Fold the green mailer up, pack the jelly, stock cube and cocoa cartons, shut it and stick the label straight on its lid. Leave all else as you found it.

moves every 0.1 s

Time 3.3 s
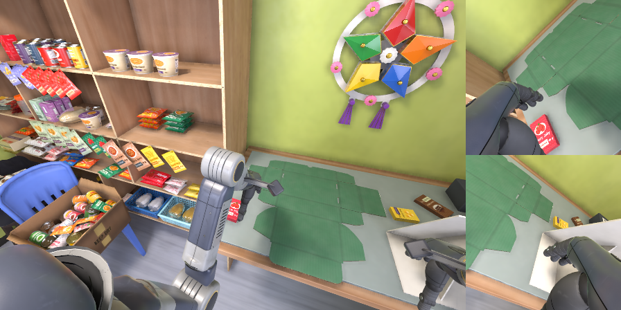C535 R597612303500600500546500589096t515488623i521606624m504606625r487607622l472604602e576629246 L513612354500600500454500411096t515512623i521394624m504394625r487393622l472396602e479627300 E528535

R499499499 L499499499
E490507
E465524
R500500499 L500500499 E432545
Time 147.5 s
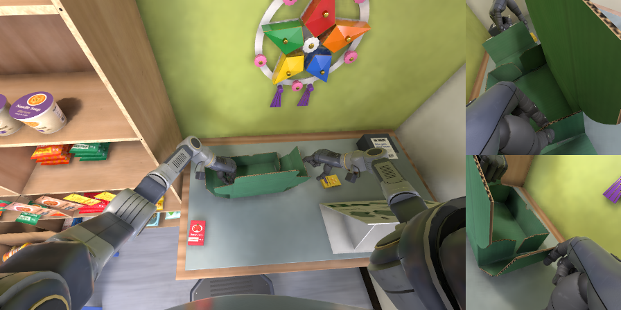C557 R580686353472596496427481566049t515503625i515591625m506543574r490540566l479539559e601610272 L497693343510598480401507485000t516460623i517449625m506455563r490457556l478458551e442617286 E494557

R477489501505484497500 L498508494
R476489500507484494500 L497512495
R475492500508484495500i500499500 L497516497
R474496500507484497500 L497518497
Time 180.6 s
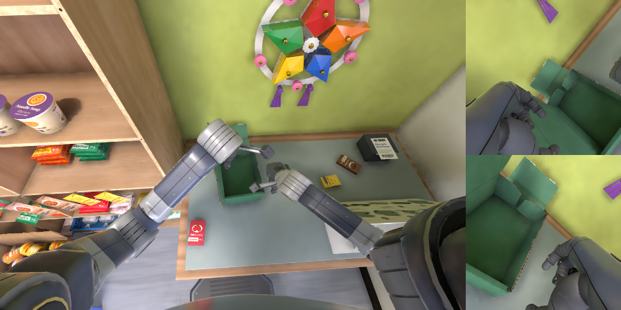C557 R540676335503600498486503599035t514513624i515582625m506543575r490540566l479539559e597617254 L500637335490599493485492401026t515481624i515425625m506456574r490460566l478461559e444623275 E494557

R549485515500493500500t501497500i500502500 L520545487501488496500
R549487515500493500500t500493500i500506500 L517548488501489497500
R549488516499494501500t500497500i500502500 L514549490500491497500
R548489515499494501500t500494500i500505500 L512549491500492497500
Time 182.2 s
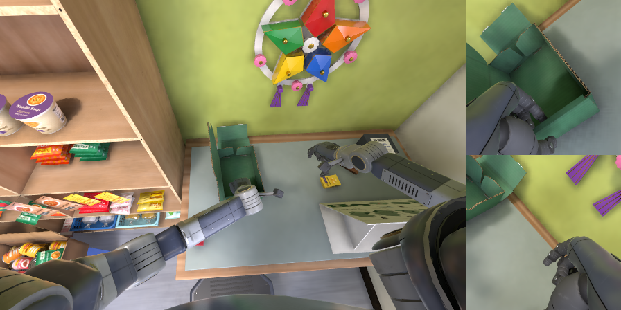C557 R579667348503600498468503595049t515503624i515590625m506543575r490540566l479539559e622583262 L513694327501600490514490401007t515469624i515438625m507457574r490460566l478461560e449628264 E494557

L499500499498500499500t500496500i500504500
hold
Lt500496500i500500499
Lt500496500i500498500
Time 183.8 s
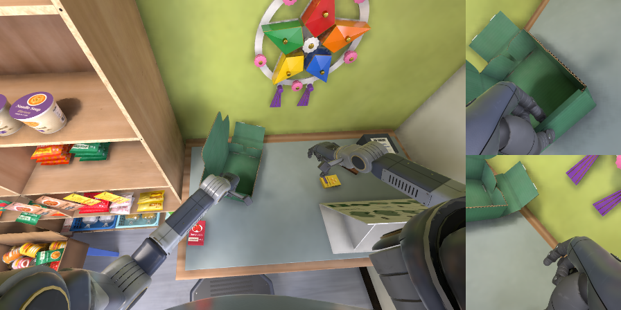C557 R579667348503600498468503595049t515503624i515590625m506543575r490540566l479539559e622583263 L499694331495599490457489410000t517460623i517442625m507456566r491460559l479460554e441631252 E494557

L486499510500519500500i505529485m500500497l500499498e490497511
L487500511500519500500t501471485m500499498r499499498l500499498e488496517
L487500512500519500500
L488499513500519500500
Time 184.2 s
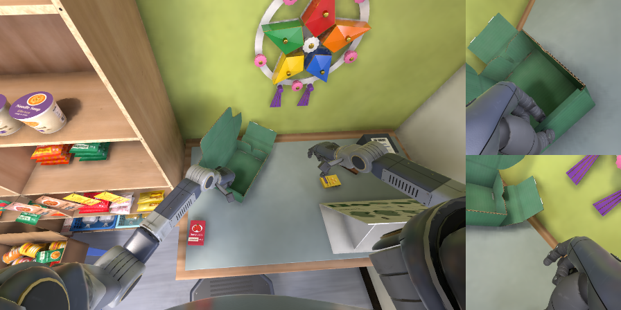C557 R579667348503600498468503595049t515503624i515590625m506543575r490540566l479539559e622583263 L493694337493599492434489426000t517460623i516442624m507455563r490458556l478459551e437629258 E494557

L489499514500519500500m500500499r500498499
L490499515500519500500
L491500515500519500500
L493500515500519500500
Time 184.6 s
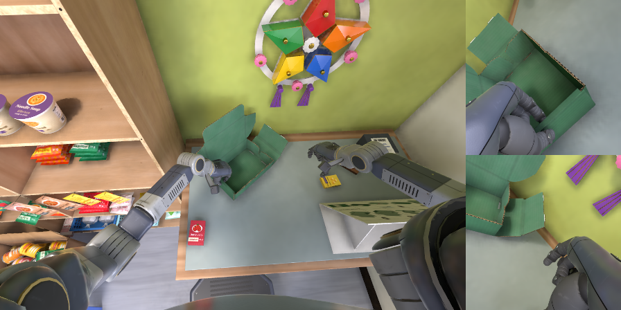C557 R579667348503600498468503595049t515503624i515590625m506543575r490540566l479539559e622583262 L489694344491599494415489448000t517460623i516442624m507455563r490457555l478459551e433625269 E494557

L494499516501519501500
L495499517501518501500
L496500518501518502500
L498500517501518503500
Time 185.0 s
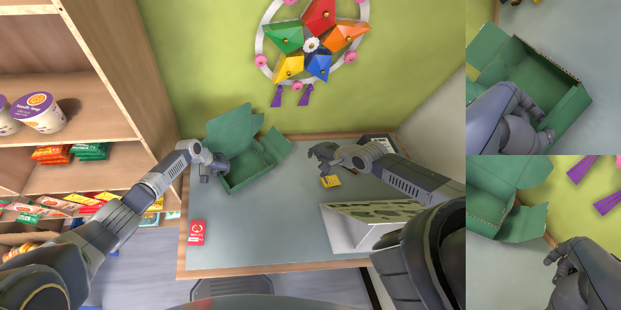C557 R580667348503600498468503595049t515503624i515590625m506543575r490540566l479539559e622583262 L487694352488599498404488473000t518460623i516442624m507455562r490457555l478459551e435618283 E494557

L499499516501517504500
L499500512501513504500
L500499507501509503500t499471485
L499499503501505501500
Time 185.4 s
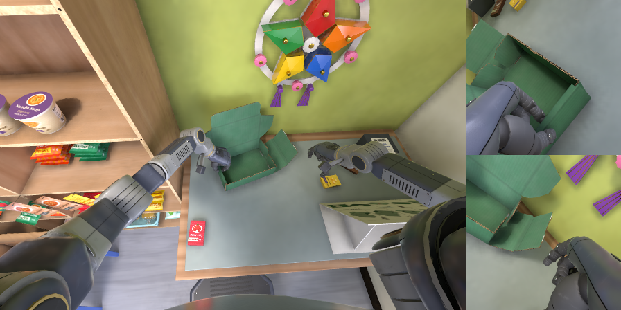C557 R579667348503600498468503595049t515503624i515590625m506543575r490540566l479539559e622583262 L487694358483598503402483493000t518460623i516442624m507455562r490457555l478459551e441611292 E494557

hold
hold
hold
Lt498471486
hold
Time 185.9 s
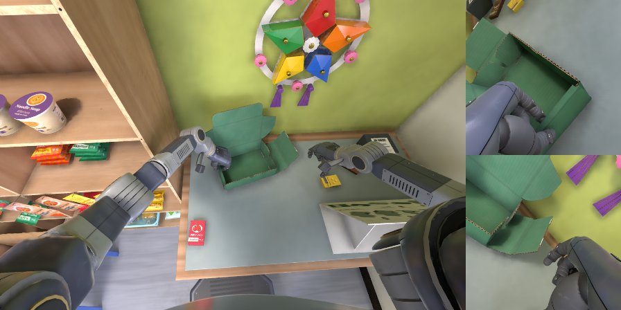C557 R579667348503600498468503595049t515503624i515590625m506543575r490540566l479539559e622583262 L487694358483598503402483494000t518460624i516442624m507455562r490457555l478459551e441611293 E494557

R499499498 L498499497
hold
hold
hold
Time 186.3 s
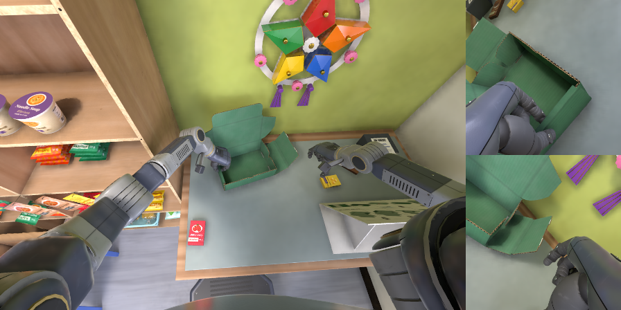C557 R579667348503600498468503595049t515503624i515590625m506543575r490540566l479539559e622583262 L487694358483598503402483494000t518460624i516442624m507455562r490457555l478459551e441611292 E494557

L499500496500503500500
L501500492500505500500t498471485i506529485
L502500485499509500500
L502500479499513501500
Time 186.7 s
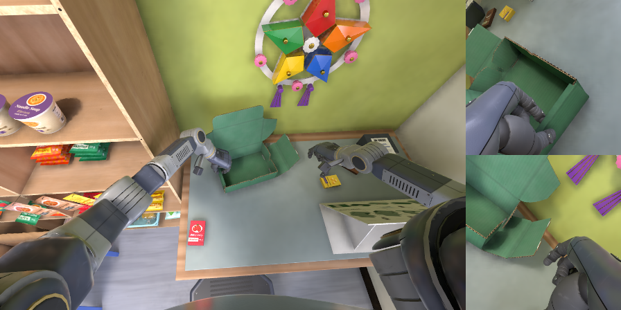C557 R579667348503600498468503595049t515503624i515590625m506543575r490540566l479539559e622583262 L487694354483599505401483504000t518460624i516442624m507455562r490457555l478459551e440612291 E494557

L504500475500515501500
L504500476500515500500
L503500481500512500500
L502500487500508500500t497471485
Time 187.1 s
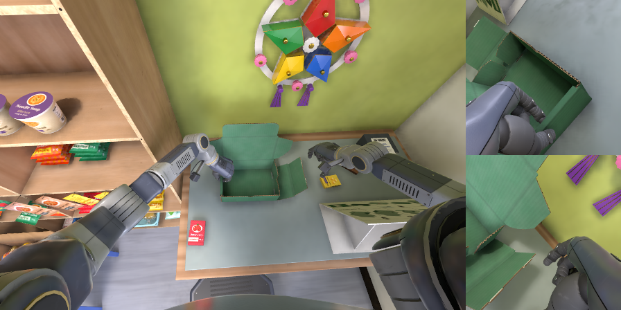C557 R579667348503600498468503595049t515503624i515590625m506543575r490540566l479539559e622583262 L490694346484598508404483523000t517460624i516442624m507455562r490457555l478459551e438615288 E494557

L501500493500504500500
hold
hold
R501500496499494503500 L499503499
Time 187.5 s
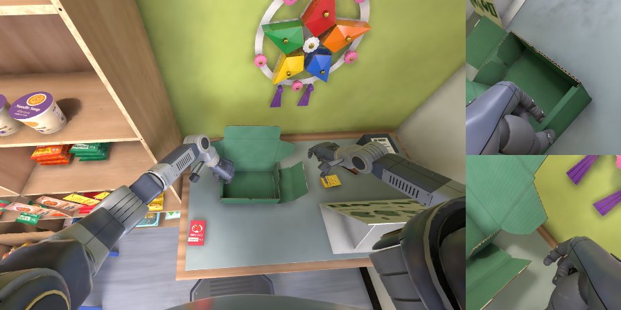C557 R579667348502600497467503594049t515503624i515590625m506543575r490540566l479539559e622583262 L490694345485598508405483525000t517460624i516442624m507455562r490457555l478459551e438615287 E494557

R504501494498489505500 L499506498
R508502495498488505500e502492504 L499507498
R507504496498488506500e496519489 L499508498e502497505
R506504496498487507500e491532484 L498510498e503497505
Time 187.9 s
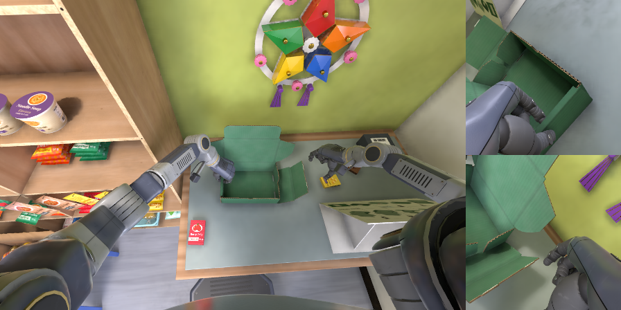C557 R582668346494600494450503587049t515503624i515590625m506543575r490540566l479539559e623580263 L490694346485598509405483525000t517461624i516443624m507455562r490457555l478459551e438615289 E494557

R507506495498485507500e488533489 L498511498t503469484
R511513492497478509500
R513519490496473512500 L497510498499501501500
R511521491496473513500 L497510498
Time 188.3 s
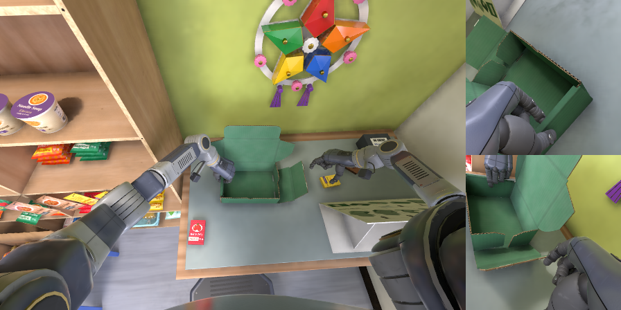C557 R587675342482597485424496565049t515503624i515590625m506543575r490540566l479539559e616594264 L490695346485598509405483525000t518462624i516444624m507455562r490457555l478459551e439614290 E494557

R510521492496476511500
R506518494497483507500
R502515496499491504500 Li505526487
R496518498
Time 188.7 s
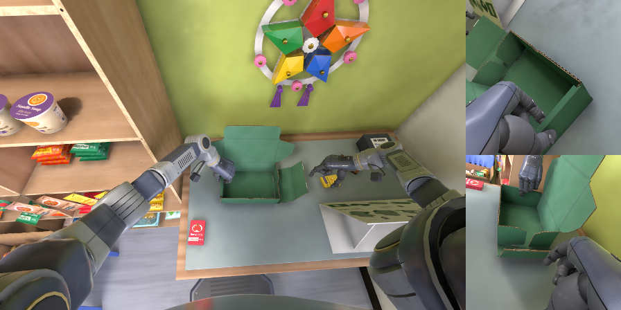C557 R589683340475594478413489548049t515503624i515590625m506543575r490540566l479539559e608599279 L490695346485599508405483526000t519462624i516444623m507455562r490457555l478459551e439614290 E494557

R489522499499499501500
R483517500499500503500
R479508500500500506500
R476498500502500506500e500505494
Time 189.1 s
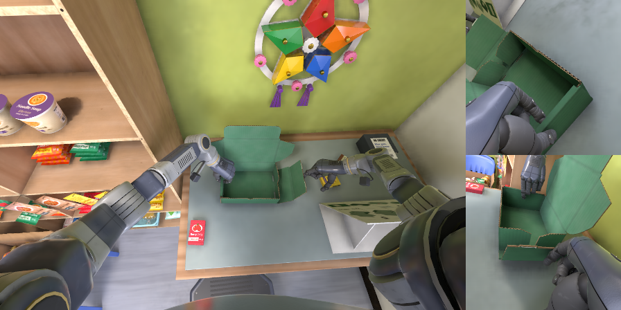C557 R581689340469592477414483548049t515503624i515590625m506543575r490540566l479539559e602604283 L490695346485599508405483526000t519462624i516444623m507455562r490457555l478459551e439614290 E494557

R473492499504501504500e508503482
R472488498507501501500
R471485498509501498500
R470488499510501498500
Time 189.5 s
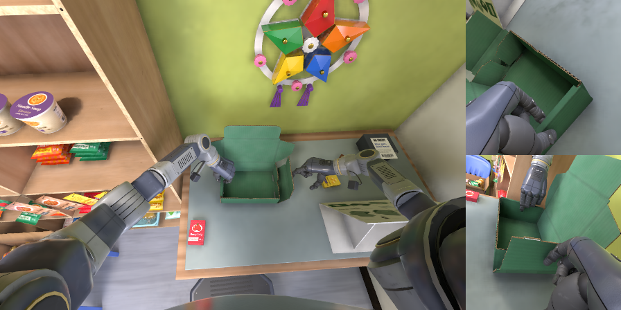C557 R568683340469594488414478546049t515503624i515590625m506543575r490540566l479539559e606605272 L490695346485598508405483526000t519462624i516444623m507455562r490457555l478459551e438614290 E494557

R469492500510500498500t500501500e502505481
R469497502508495499500
R471501504506490500500t500502500i500499500
R475503505506486500500t500501500
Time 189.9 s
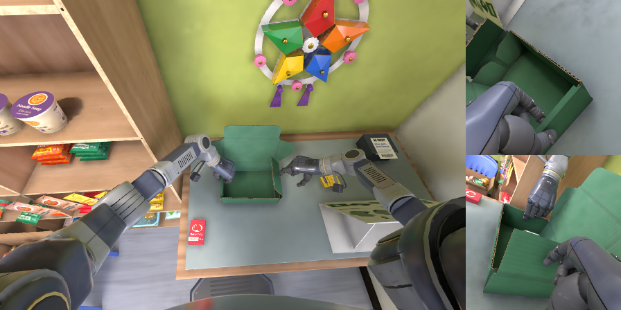C557 R556683341471595496410474535047t515504624i515589625m506543575r490540566l479539559e605607269 L490695346485598508405483526000t519462624i516444623m507455562r490457555l478459551e439614290 E494557

R479503506505484500500t500502500i500499500
R483505506504484499500
R487507506504485499500t500502500i501500500
R491508505504488499500
